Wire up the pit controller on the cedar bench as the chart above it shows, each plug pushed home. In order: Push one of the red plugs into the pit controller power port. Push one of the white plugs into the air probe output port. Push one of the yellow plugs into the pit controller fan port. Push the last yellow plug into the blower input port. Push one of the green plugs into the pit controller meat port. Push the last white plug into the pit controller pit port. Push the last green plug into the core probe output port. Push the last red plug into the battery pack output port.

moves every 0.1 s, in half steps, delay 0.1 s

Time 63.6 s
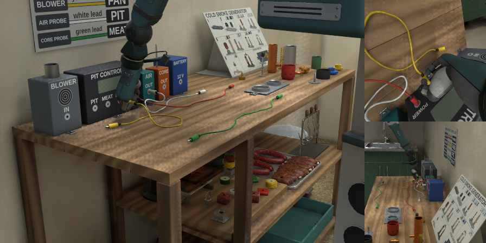C517 R457581574502573569453561436001t517535606i518557608m507546562e512454531

R485502513493506492500
R490500509496504493500
R494498506496502495500
R497500503
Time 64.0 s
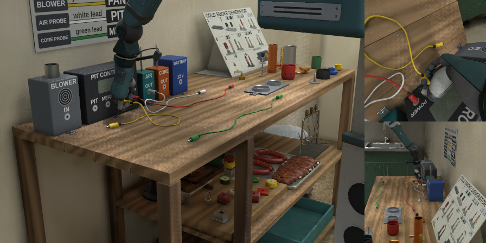C517 R454582577509576565454561435001t517535606i519557608m507546562e511459531

hold
hold
hold
hold
R501500502501502504500
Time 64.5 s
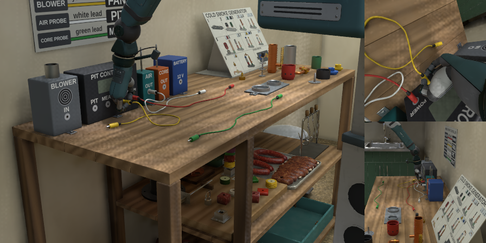C517 R454582577510576564455561435001t517535606i519557608m507546562e511461531

R501498502502504506500
R501498502
R499500503501500502500
R495500504
